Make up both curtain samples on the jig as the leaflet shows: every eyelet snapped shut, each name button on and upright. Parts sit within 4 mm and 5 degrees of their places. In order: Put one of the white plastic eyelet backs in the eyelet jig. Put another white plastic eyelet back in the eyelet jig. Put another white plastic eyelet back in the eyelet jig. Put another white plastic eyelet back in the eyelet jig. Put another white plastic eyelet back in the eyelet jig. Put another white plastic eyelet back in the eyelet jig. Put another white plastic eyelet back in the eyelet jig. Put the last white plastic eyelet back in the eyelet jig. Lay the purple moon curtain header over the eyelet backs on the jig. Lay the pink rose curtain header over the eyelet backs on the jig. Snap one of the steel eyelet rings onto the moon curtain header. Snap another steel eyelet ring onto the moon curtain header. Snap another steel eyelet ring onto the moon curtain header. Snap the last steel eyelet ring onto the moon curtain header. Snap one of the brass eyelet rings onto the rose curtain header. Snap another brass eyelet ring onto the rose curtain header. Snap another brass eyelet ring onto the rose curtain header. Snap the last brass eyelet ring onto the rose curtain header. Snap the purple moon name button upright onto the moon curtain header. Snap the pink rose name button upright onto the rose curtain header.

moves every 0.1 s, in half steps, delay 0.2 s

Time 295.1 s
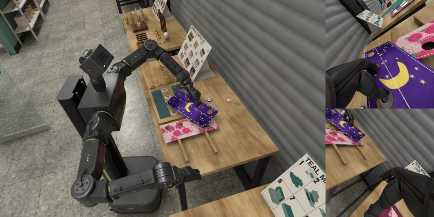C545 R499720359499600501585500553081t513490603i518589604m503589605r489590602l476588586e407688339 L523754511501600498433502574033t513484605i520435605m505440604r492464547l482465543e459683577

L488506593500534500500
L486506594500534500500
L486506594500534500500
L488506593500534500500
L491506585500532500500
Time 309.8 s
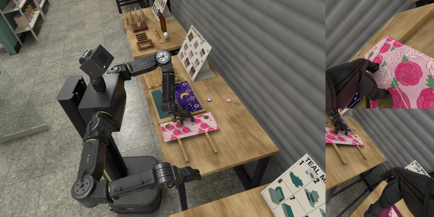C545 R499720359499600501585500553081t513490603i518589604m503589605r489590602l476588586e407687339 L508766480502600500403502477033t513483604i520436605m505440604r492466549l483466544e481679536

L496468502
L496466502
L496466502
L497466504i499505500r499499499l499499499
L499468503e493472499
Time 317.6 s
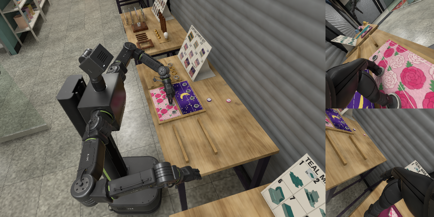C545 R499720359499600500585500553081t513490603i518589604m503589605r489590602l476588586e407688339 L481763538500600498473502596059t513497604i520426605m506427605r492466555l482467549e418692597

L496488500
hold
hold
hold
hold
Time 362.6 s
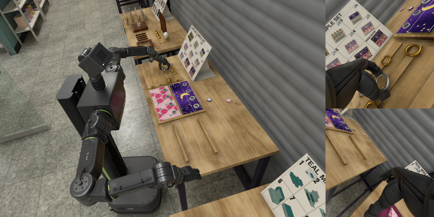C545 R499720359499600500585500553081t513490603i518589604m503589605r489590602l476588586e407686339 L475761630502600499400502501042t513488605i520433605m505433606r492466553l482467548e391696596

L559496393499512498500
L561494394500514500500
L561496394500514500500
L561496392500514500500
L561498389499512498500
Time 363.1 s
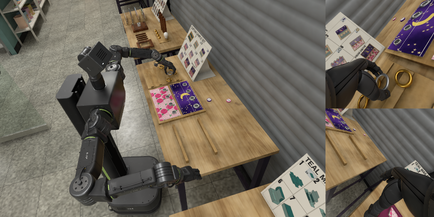C545 R499720359499600500585500553081t513490603i518589604m503589605r489590602l476588586e407685339 L487760610502600500400502508042t513488605i520433605m505433606r492466553l482467548e395693597

L563498389499512498500
L565500388499512498500
L565498388499512498500
L563498389500512500500
L563496389499514498500
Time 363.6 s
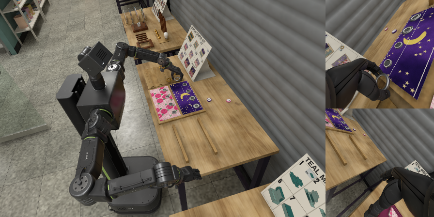C545 R499720359499600500585500553081t513490603i518589604m503589605r489590602l476588586e407685339 L500760588502600500402502517042t513488605i520433605m505433606r492466553l482467548e407691598

L561496392499514498500
L554498402499512498500
L543502416498510501500
L529512441
L515522466
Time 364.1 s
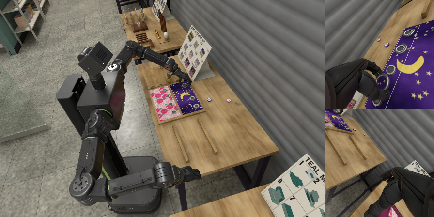C545 R499720359499600500585500553081t513490603i518589604m503589605r489590602l476588586e407685339 L514760564502600499404502527042t513488605i520433605m505433606r492466553l482467548e427689595

L504524485
L500520496
L497512499
hold
L498502501
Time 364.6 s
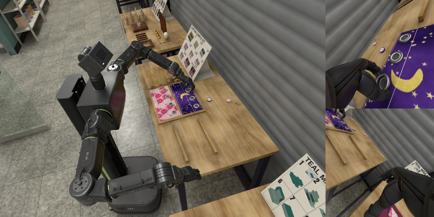C545 R499720359499600500585500553081t513490603i518589604m503589605r489590602l476588586e407685339 L517764558501600499404502529042t513488605i520433605m505433606r492466553l482467548e432690594

hold
hold
Lt499498500m500502499
Lt500499500m500501500
Lt500501500i500499500m500499500
Lt500502500i500498500m500498500
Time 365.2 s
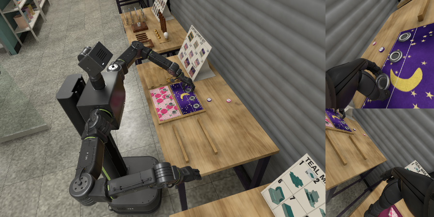C545 R499720359499600500585500553081t513490603i518589604m503589605r489590602l476588586e407685339 L517765558501600499404502529042t513488605i520433605m505433606r492466553l482467548e432690594

Lt500503500i500497500m500498500
Lt500504500i500497500m500497500
Lt500506500i500496500m500496500
Lt500506500i500498500
Lt500506500
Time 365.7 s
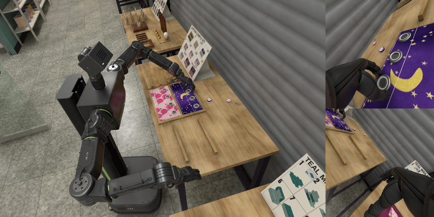C545 R499720359499600500585500553081t513490603i518589604m503589605r489590602l476588586e407685339 L517765558501600499404502529046t513489605i520430605m505430606r492466553l482467548e432690594

hold
Lt500504500
hold
Lt500502500
L498496501
L498492501r500500503l500500502
L500488500t499499500i500501500m500502499r500500502
L500488500r500500501l500500501
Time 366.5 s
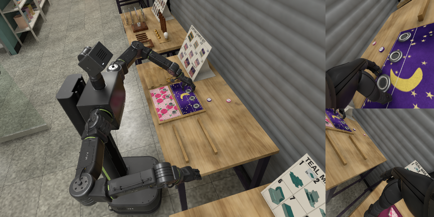C545 R499720359499600500585500553081t513490603i518589604m503589605r489590602l476588586e407685339 L517765558501600499404502529055t513496605i520428606m506427606r492466553l482467548e432690594

Lt499500500i500499500m500500499r500500501l500500501
Lt500499500i500501500m499500500
Lm500501500r500500499l500500499
L498498501
Li500499500m500499501r500500501l501500500
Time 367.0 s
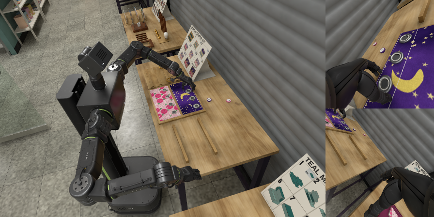C545 R499720359499600500585500553081t513490603i518589604m503589605r489590602l476588586e407685339 L517763558502600499404502529053t512495605i520429606m505429605r492466555l482467549e432690594

Lt500499500r500500501
Lt500496500i500505500m500506500l500500501
Lt500491500i500511500m500512500
Lt500490500i500511500m500508500
Lt500491500i500505500m500505500
Lt500497499i500503499m500504499
Lt501485496i499509498m500510497r500500498l500500498
Lt500498500i500501500m500501500r499500500l501500500
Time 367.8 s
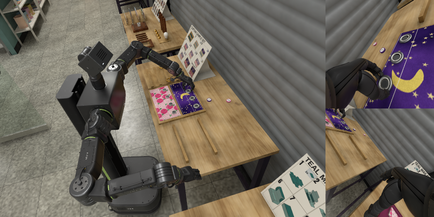C545 R499720359499600500585500553081t513490603i518589604m503589605r489590602l476588586e407685339 L517763558502600499404502529032t513483605i520439606m505439606r492466555l482467550e432690594

L498500501t501488498i500505499m500504499r500500499l501500499
L498502501t500505501i501496501m500495501r500500501l500500501
L497506499
L497508499m500496501
L496510500i500498500
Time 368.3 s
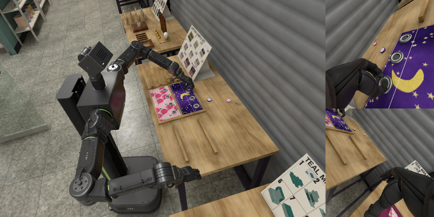C545 R499720359499600500585500553081t513490603i518589604m503589605r489590602l476588586e407685339 L517763558502600499404502529017t513474603i520445605m505444604r492466555l482467549e432690594

L496514502t500504501
L496518502
L499518503t500505501
L499520503t500506502
Li500498501
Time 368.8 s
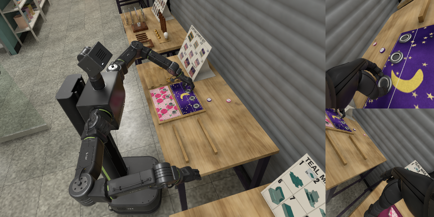C545 R498720358500600501585500553081t513490603i518589604m503589605r489590602l476588586e407685339 L517763557502600499404502529025t513478603i520441605m505440605r492466555l482467550e432690594

L497520504t500506502
Lt500507502i500499500
Lt501507502i500501500
L497518504t501508502
L496512504
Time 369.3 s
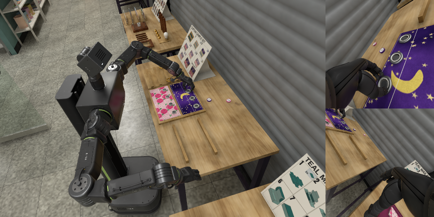C545 R498720358500600501585500553081t513490603i518589604m503589605r489590602l476588586e407685339 L517763557501600499404502529026t512479604i520440606m505440605r492466555l482467550e433690594

L496506504t502509501
L496500506
L496496504t502510501
hold
hold
Lt499497499
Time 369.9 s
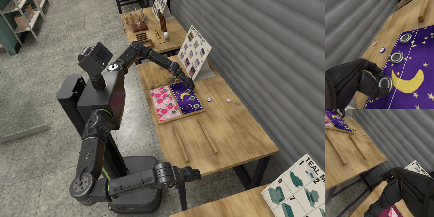C545 R499720359499600500585500553081t513490603i518589604m503589605r489590602l476588586e407685339 L517763558501600499404501529033t514485605i520440606m505440605r492466555l482467550e432690594

Lt499494499
Lt499494499
L499498503t500500499i500496499m500496500
L497486508t500507500i500491500m500491500
L492474520t500511500i500488500m500488500
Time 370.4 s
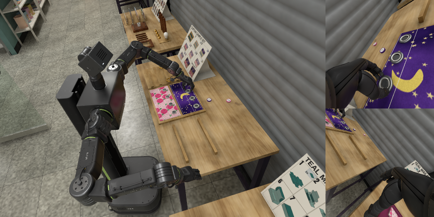C545 R499720359499600500585500553081t513490603i518589604m503589605r489590602l476588586e407685339 L517763558501600499404502529030t513482605i520440606m505440605r492466555l482467550e431690594

L482474545502496499500t500509500
L470482575500492500500
L463492605500490500500
L459498625500488500500
L456500633500488500500
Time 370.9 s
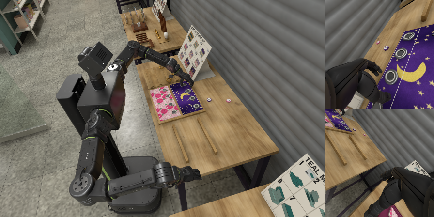C545 R499720359499600500585500553081t513490603i518589604m503589605r489590602l476588586e407685339 L514759566502600499404502526053t513493604i520428606m505427605r492466555l482467550e426689596

L455502634500488500500e439510508
L453500635500488500500
L453500635502488499500
L453498635502488499500
L455498634502488499500
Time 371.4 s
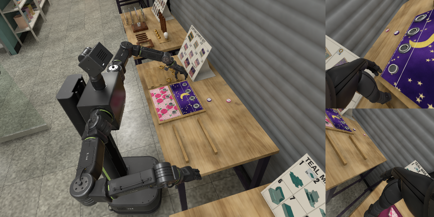C545 R499720359500600500585500553081t513490603i518589604m503589605r489590602l476588586e407686339 L505759595502600499402502517054t513494604i520428606m505427605r492466555l482467550e411691598

L455498636500488500500e484508499
Re500496500 L455500636500488500500
L454500637500488500500e506508499
Re500492500 L454500637502486499500
L454502638503486501500
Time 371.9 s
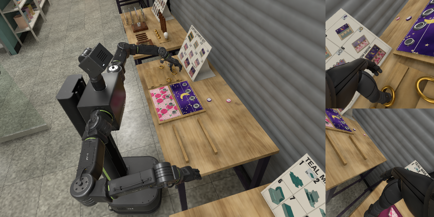C545 R499720359499600500585500553081t513490603i518589604m503589605r489590602l476588586e407686339 L496759623502600498400502509054t513494604i520428606m505427605r492466555l482467550e409691598

L457500635503488501500
L464502616503490501500
L473500594504492498500
L481504570504494498500
L487518542
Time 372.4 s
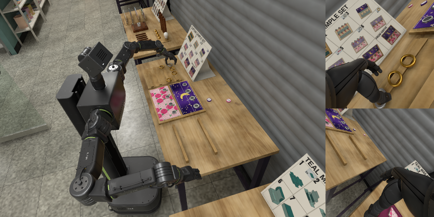C545 R499720359499600500585500553081t513490603i518589604m503589605r489590602l476588586e407686339 L488760646502600498400502502054t513494604i520428606m505427605r492466555l482467550e417691597

L492532520
L494538505
L496532500
L496526497
L496520497
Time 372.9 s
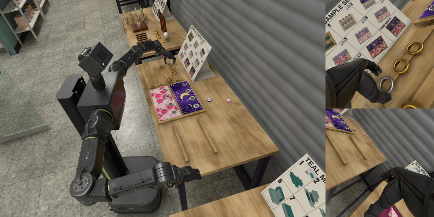C545 R499720359499600500585500553081t513490603i518589604m503589605r489590602l476588586e407686339 L487764654503600499400503500054t513494604i520428606m505427605r492466555l482467550e428699594

L496514497
L497508499
L497504499
L499502498
hold
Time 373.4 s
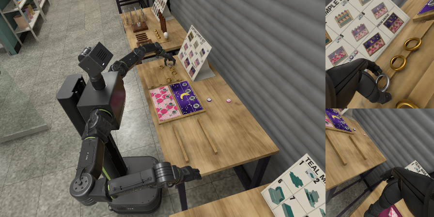C545 R499720359499600500585500553081t513490603i518589604m503589605r489590602l476588586e407686339 L486768653503600499400503500054t513494604i520428606m505427605r492466555l482467550e430703593

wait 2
Lt500495500i500503500m500504500
Lt500494500i500504500m500505500
Lt500494500i500504500m500505500
Lt500499500i500500499m500501500
Lt500497500i500501500m500501500r500500499l500500499
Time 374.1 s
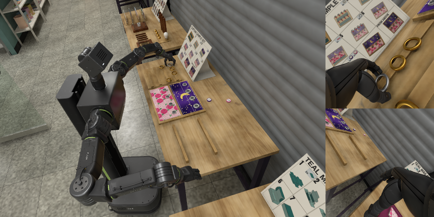C545 R499720359499600500585500553081t513490603i518589604m503589605r489590602l476588586e407686339 L486768653502600500400502500048t513491604i520430606m505430605r492466555l482467550e431703593

Lt500497500m500501500r500500498
Ll501500498
Lt500497500i500501500r500499498
Lt500497500i500501500m500502500
hold
Lt500497500i500501500
Li500501500
Lt500496500
L498498501
L498494501i500501500
L500490500m500502500
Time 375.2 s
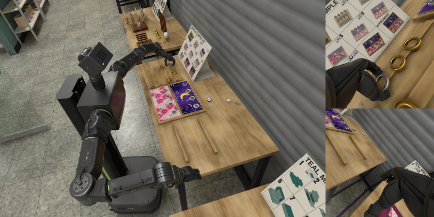C545 R499720359499600500585500553081t513490603i518589604m503589605r489590602l476588586e407686339 L486768653502600500400502500043t513488605i520433606m505433605r492466553l483467548e431703593

L499484498
L499476498
L497464499
L505462482
L513466458500504500500
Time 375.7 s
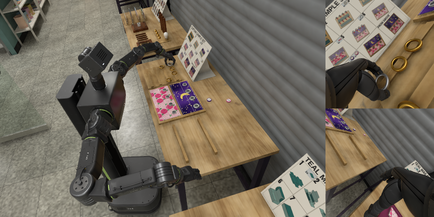C545 R499720359499600500585500553081t513490603i518589604m503589605r489590602l476588586e407686339 L486766654502600500400502500042t513487605i520433606m505433606r492466553l483467548e429701594

L522474427500508500500
L529482405499510498500
L535488394499512498500
L536494388499514498500
L536496388499514498500
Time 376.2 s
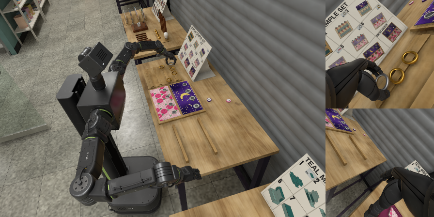C545 R499720359499600500585500553081t513490603i518589604m503589605r489590602l476588586e407686339 L490760642502600500400502503042t513487605i520433606m505433606r492466553l483467548e415690598

L536496388497514499500
L535496389497512499500
L536496391498512501500
L534498392500512500500
L534500392500514500500
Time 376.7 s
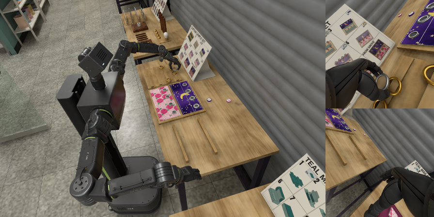C545 R499720359499600500585500553081t513490603i518589604m503589605r489590602l476588586e407686339 L497760622502600500401502512042t513487605i520433606m505433606r492466553l483467548e411688598

L534500392499514498500
L535500389497514499500
L536500388497512499500
L536500388498512501500
L534498396500512500500
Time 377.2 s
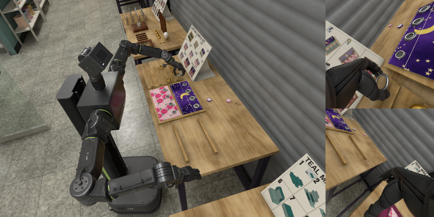C545 R499720359499600500585500553081t513490603i518589604m503589605r489590602l476588586e407686339 L504760600502600500402502521042t513487605i520433606m505433606r492466553l483467548e413688598

L529500410500510500500
L521508434499508498500
L511518459
L504524480
L499520494
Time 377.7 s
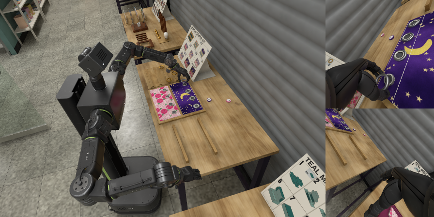C545 R499720359499600500585500553081t513490603i518589604m503589605r489590602l476588586e407686339 L512761580502600499404502528042t513487605i520433606m505433606r492466553l483467548e420692597

L499514498
hold
L497504499
hold
L498500501
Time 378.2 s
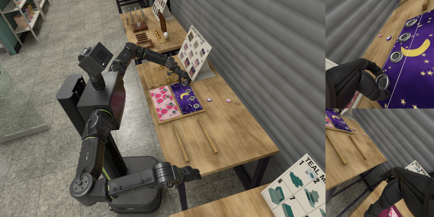C545 R499720359499600500585500553081t513490603i518589604m503589605r489590602l476588586e407686339 L512764578502600499404503529042t513487605i520433606m505433606r492466553l483467548e421693597

hold
Lt500498500
hold
Lt500499500
Li500501500m500501500
Lt500501500i500499500m500499500
Lt500502500i500498500m500498500
Lt500503500i500497500m500497500
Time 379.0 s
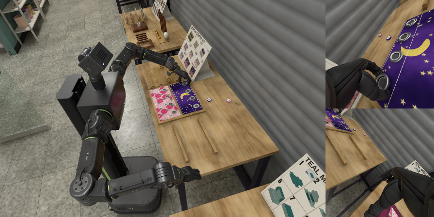C545 R499720359499600500585500553081t513490603i518589604m503589605r489590602l476588586e407686339 L512764578502600499404502529042t513487605i520433606m505432606r492466553l483467548e421693597

Lt500503500i500497500m500497500
Lt500506500i500496500m500497500r500500501l500500501
Lt500507500
Li500499500r500500502l500500502
Lt499504500
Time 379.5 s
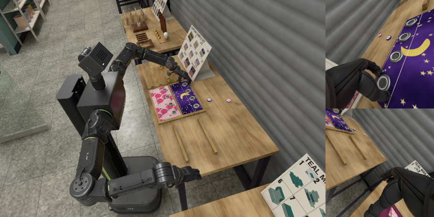C545 R499720359499600500585500553081t513490603i518589604m503589605r489590602l476588586e407686339 L512764578502600499404502529050t513491605i520428606m505428606r492466553l482467548e421693597

hold
Lr500501501
L498498501
L498494501t500500499
L498488501t500499499
L498486501t500498500
L498488501
hold
